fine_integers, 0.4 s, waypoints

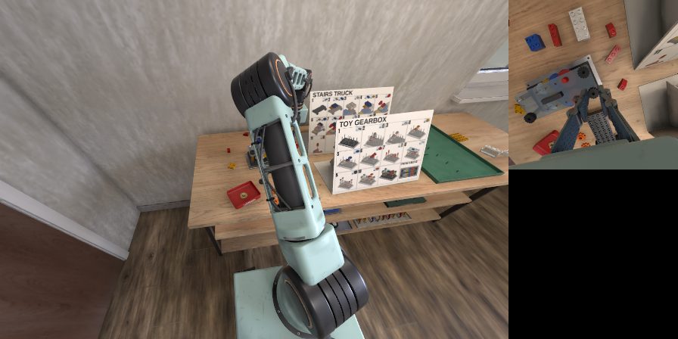R 593 -115 100, 0 0 -100, -2 -100 0, 23. Base. Head -8 48. Camera -2 124 604, 66 -9 -74, -14 -99 0
59304,-11482,9975,-31388,372,-63,2297,0,0,0,-1385,8364

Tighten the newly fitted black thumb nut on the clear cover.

59300,-11381,9982,-31212,3363,-70,1029,2,0,2,-1357,8341
